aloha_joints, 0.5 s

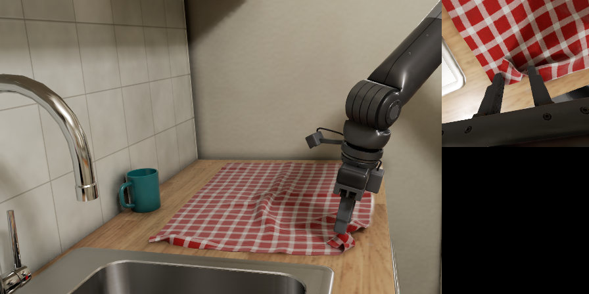R joints -40 25 5 99 -21 52 64, 512 369 48, 24 -11 -97, -14 -99 7, 38. Camera 463 1170 369, 32 -92 -21, -95 -31 -7
[-0.690, 0.437, 0.096, 1.729, -0.362, 0.912, 1.123, 0.35]

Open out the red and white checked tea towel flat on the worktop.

[-0.696, 0.399, 0.098, 1.661, -0.253, 1.048, 1.225, 0.48]
